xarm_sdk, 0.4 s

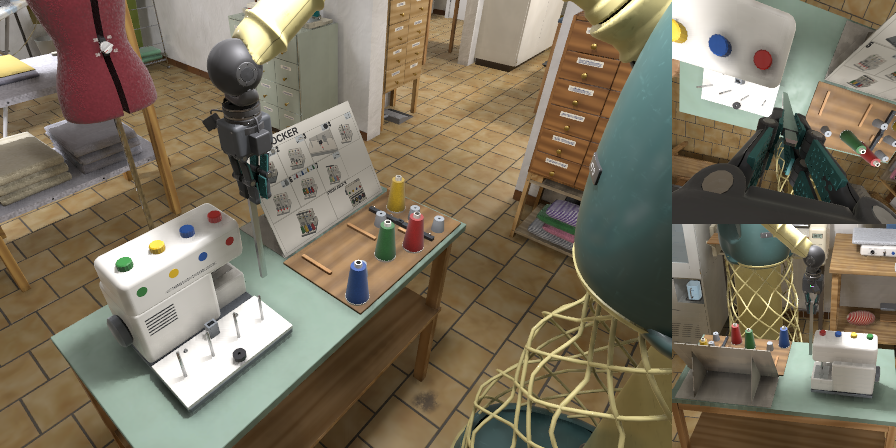R 769 63 325, -2 -1 -100, -42 -91 2, 13. Camera 402 704 794, 24 -76 -61, -95 -30 0
arm.set_servo_cartesian([769.2, 62.7, 324.6, 179.1, 0.7, -24.9])
arm.set_gripper_position(100)

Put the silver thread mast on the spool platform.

arm.set_servo_cartesian([804.1, 157.8, 331.9, 179.4, 0.4, -25.0])
arm.set_gripper_position(60)
